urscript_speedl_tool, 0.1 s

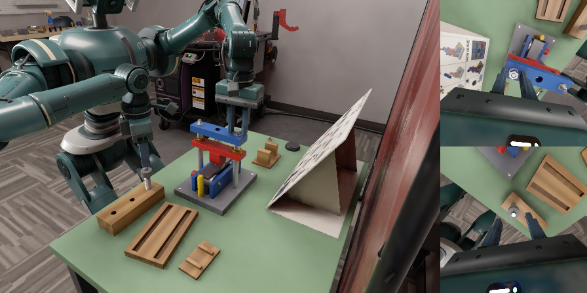R -197 379 619, 0 100 1, 38 1 -93, 50. L 49 309 650, 0 100 0, -89 0 45, 27. Base. Camera 522, 1 49 87, 100 -1 0

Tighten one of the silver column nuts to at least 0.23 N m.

speedl(in_tool([0.000, 0.000, 0.000, 0.00, 0.00, 0.00]), a=5) # right
rq_move(140) # right
speedl(in_tool([0.000, 0.000, 0.000, 0.00, 0.00, 0.00]), a=5) # left
rq_move(255) # left
set_base([0.000, 0.000, 0.00])
